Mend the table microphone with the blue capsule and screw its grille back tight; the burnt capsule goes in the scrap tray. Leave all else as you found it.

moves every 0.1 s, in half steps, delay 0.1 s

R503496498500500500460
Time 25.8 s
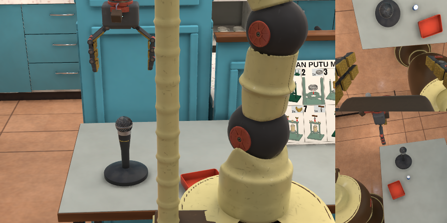C524 R475609570503600501600497498132e543508497

R502498499500498500460
R503500501500496500460
R502502503500494500500
R502504508500490500460
R501506513500484500460
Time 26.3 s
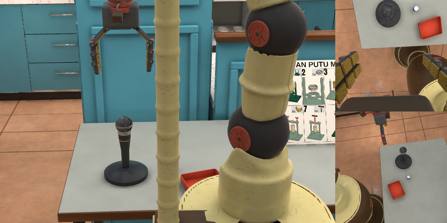C524 R475610571503600501600497502115e542508498

R501510518501478502465
R500514521501472502500
R500518525500468500500
R499518528500464500500
R499518531502462499500
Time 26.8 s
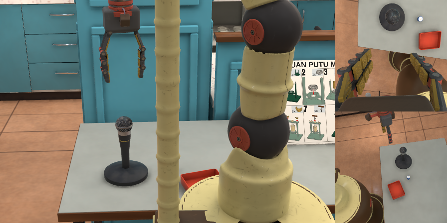C524 R474615577503600502596497528080e538509503

R500520530503462501500
R499518528501462502500
R499518531501462502500
R500518532502462499500
R500520532502462499500
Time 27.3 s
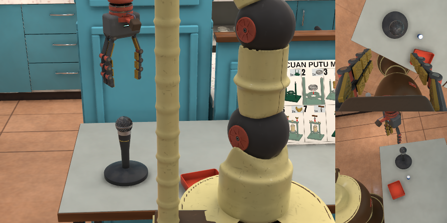C524 R473621586502600503580497559080e534512510

R499518531500462500500
R499520531501462502500
R499524528501462502500
R499528523503462501500
R501530518502462499500
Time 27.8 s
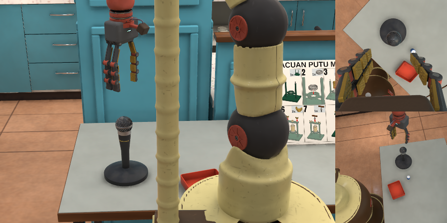C524 R472628594500600503555497583080e530515518

R500532512502462499500
R499534507500462500500
R501534502501464502500
R500534500501464502500
R503532496501468502500
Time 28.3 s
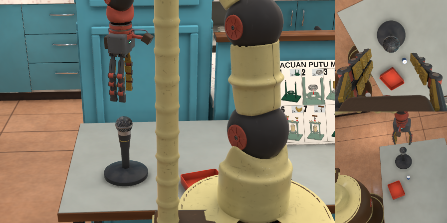C524 R472637596499600503524497597080e526518522

R503530498500472500500
R503524498500476500500
R501516497501480502500
R503508496501486502500
R504504495502492499500
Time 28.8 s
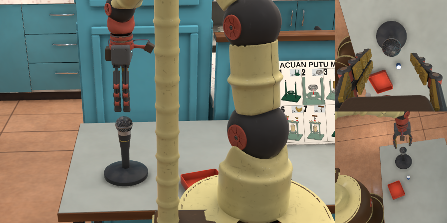C524 R472644596498600503504497600080e525519525

hold
hold
R502498499
hold
hold
hold
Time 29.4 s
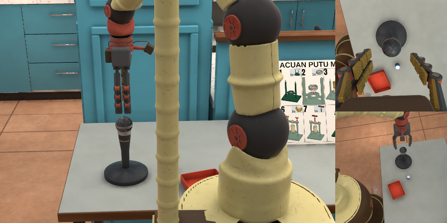C524 R472644596499600503503497600080e525520525

hold
R504492495
hold
hold
hold
R502504499500500500486
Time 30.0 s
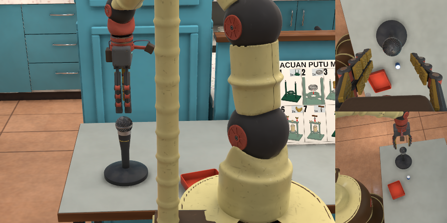C524 R472644595499600503503497600080e525519524

R500514500
R500526500
R500536500499498503500
R502544499
R502544499
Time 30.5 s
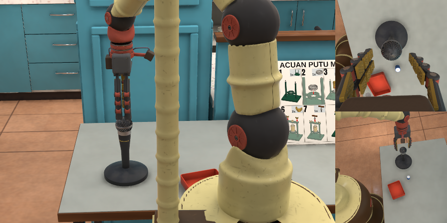C524 R472652596498600503502497600067e522522528

R499544498
R499542498
R499534498
R499520498
R501508497
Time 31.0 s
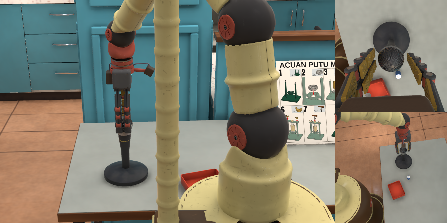C524 R471662596498600503502497600066e519526532

hold
hold
R503496498500500500478
hold
hold
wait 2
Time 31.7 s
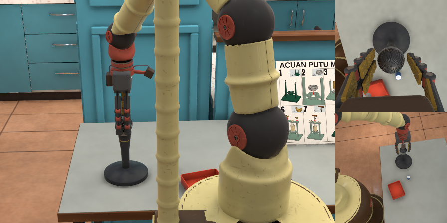C524 R471663596498600503502497600063e519526533

hold
hold
hold
hold
R501498497502502499492
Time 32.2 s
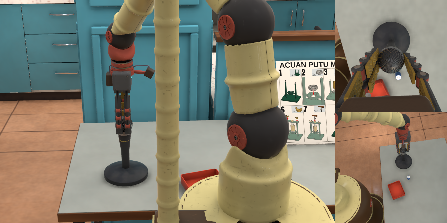C524 R471663596498600503502497600050e519526533

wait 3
R501496497500500500500
hold
hold
R503496496500496500500
R503498496500490500500
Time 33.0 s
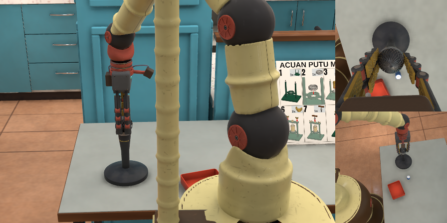C524 R471663596499600503502497600050e519526532

R503498496500486500500
R503498496500482500500
R503498498500480500500
R505498497500476500500
R505498497500476500500
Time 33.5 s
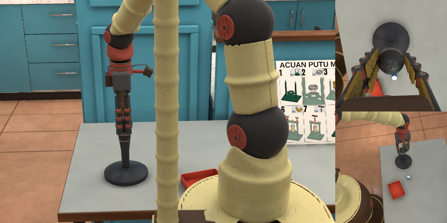C524 R470663596498600503487497599050e519526532

R505496497500476500500
R507496496500476500500
R508496498500476500500
R508496498500478500500
R506496499500480500500
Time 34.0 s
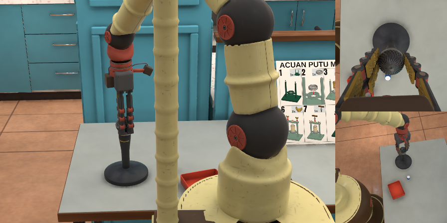C524 R471663595497600502469497595050e519526532

hold
hold
R504496503500496500504
hold
hold
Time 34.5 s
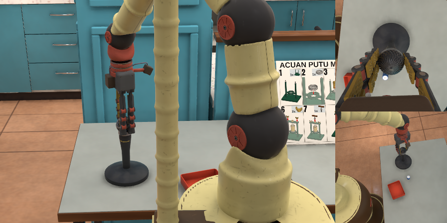C524 R471663595497600502463497593050e519526532

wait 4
R505496502502498499500
R505496502502494499500
R506498499500488500500
R506498499500484500500
R506498499500478500500
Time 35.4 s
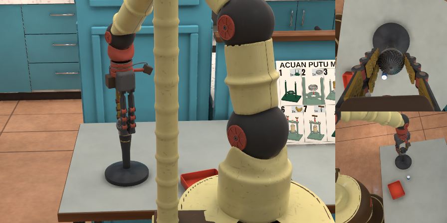C524 R471663595497600502459497591050e519526532

R506496499502472499500
R506496499502468499500
R507496501500466500500
R507496501500466500500
R507496501500466500500
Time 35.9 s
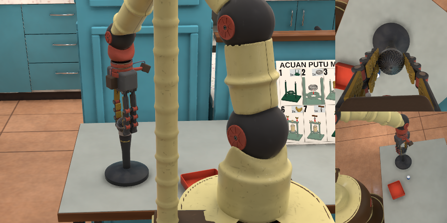C524 R472663595497600501438497578050e519526532

R507498501502466499500
R505496502502468499500
R505496502502472499500
R505496502500480500500
R505496502500490500500
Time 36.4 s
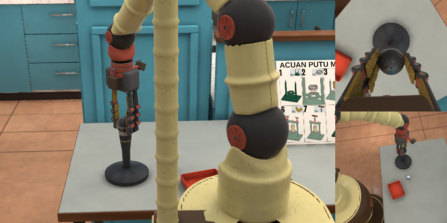C524 R472663595497600500419497558050e519526532

hold
R504496500502498499500
hold
hold
R505496502500500500490
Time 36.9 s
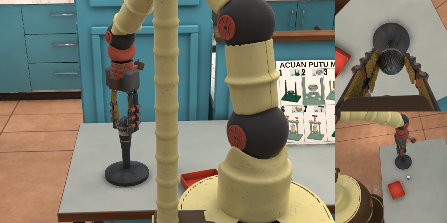C524 R472663595497600500417497556050e519526532

R504496503
R503496501
R502496499
hold
hold
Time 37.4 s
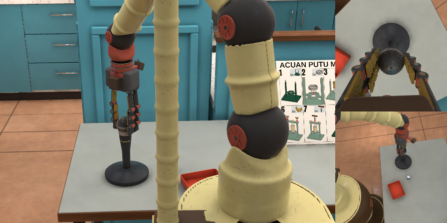C524 R472663595497600500417497556049e519526532

hold
R502496499500492500500
R502496499500474500500
R502496499500462500500
R502496499500458500500
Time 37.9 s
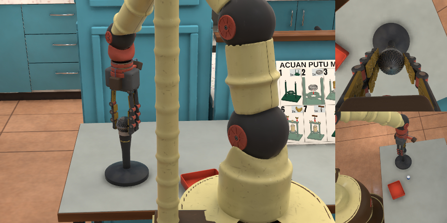C524 R472663595497600499410497543049e519526532

R502496499500456500500
R501496497500456500500
R501496497500458500500
R499496498500458500500
R501496497500456500500
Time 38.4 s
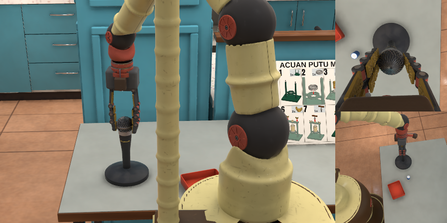C524 R473663595497600498400497505049e519526532

R503496498500466500500
R503496496500482500500
hold
R501496497
hold
R503496496500500500525
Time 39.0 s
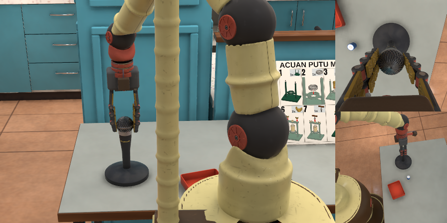C524 R473663595497600498401497489049e519526532

hold
hold
hold
R502496499
hold
hold
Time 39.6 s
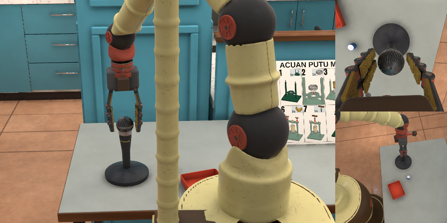C524 R473662595497600498401497489073e519526532

hold
hold
hold
R503496498500524500500
R502496499500568500500
R503496501500600500500
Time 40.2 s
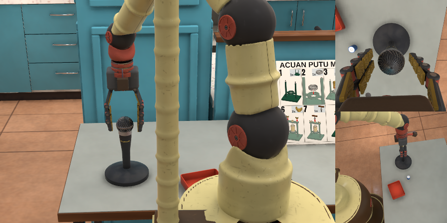C524 R473662595497600498401497511074e519526532

R503498501500612500500
R504498500500614500500
R503496498502612499500
R502496499502612499500
R501496497500612500500
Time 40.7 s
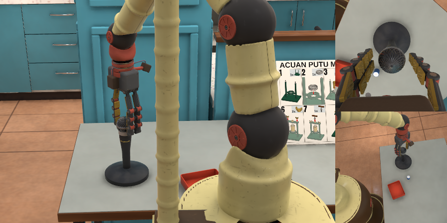C524 R472663595498600502456497590074e519526532

R502496499500614500500
R502496499500614500500
R502496499500612500500
R502496499500612500500
R502496499500612500500
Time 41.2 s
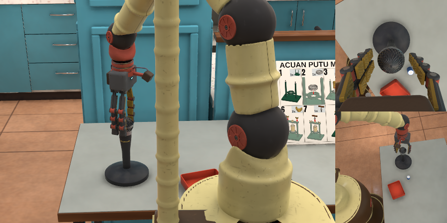C524 R472663596500600503545497589074e519526532

R501496497500612500500
R503496496500612500500
R503496498502602499500
R502496499500564500500
R501496497500524500500
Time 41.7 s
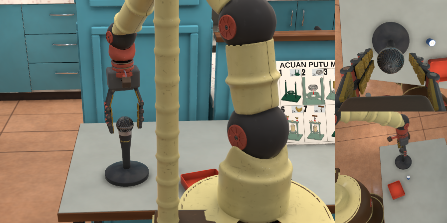C524 R472662596503600502599497512074e519526532

hold
hold
hold
R501496497501500502460
R501498497501500502460
R503498498500500500460
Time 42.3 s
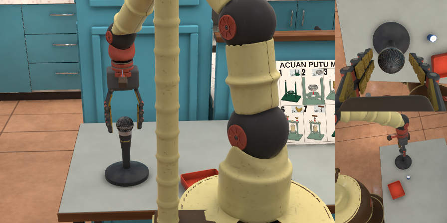C524 R472663596503600502599497510074e520526532

hold
R502496499
R501496497500500500460
R501496497500500500460
R503496498500500500460
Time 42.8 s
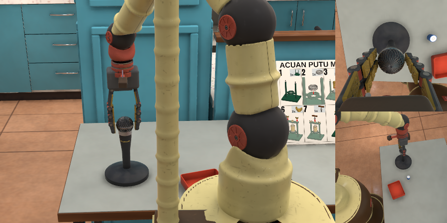C524 R472663596503600502599497510050e519526532

R502496499500500500460
R502496499500500500490
R502496499501500502490
R502496499500500500490
hold
hold
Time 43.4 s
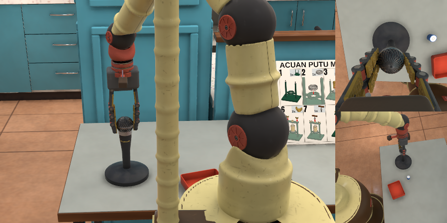C524 R472663596503600502599497510050e519526532

hold
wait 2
R502496499500490500500
R503496496500452500500
R503496496500412500500
R503496496500394500500
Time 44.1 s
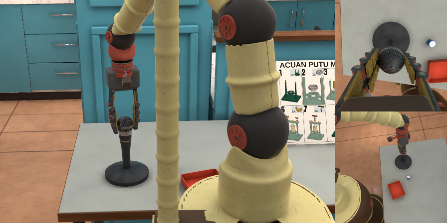C524 R472663596503600502595497532050e519526532

R503496496500392500500
R503496496500392500500
R503496496500390500500
R503496496500390500500
R502496499500392500500
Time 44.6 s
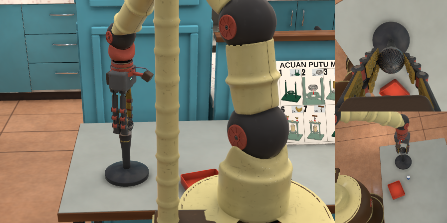C524 R472663595499600503516497599050e519526532

R502496499500392500500
R502496499500392500500
R502496499500390500500
R501496497500390500500
R501496497500392500500
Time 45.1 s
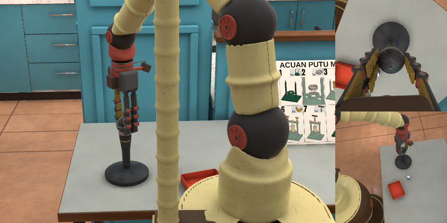C524 R472662595497600501434497575050e519526532

R501496497500392500500
R501496497500390500500
R502496499500400500500
R503496498500440500500
R503496498500478500500
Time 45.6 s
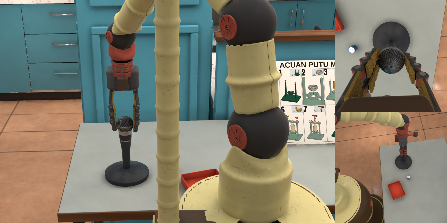C524 R473662595497600498400497493050e519526532

hold
hold
R503494498
R501492497
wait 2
R503496498500500500525
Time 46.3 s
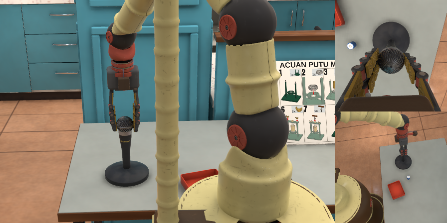C524 R473662595497600498401497489050e520526532

hold
hold
hold
hold
R501498497
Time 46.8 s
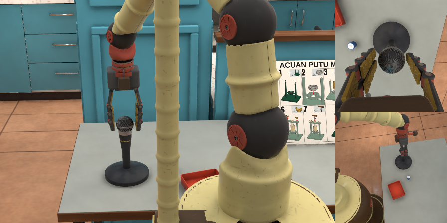C524 R473662595497600498401497489072e520526532

hold
hold
hold
R503496498500524500500
R503496498500568500500
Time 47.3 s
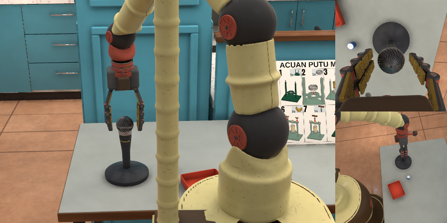C524 R473662595497600498400497495075e520526532

R501496497500600500500
R501496497500612500500
R502496499500612500500
R502496499502612499500
R503496498502614499500
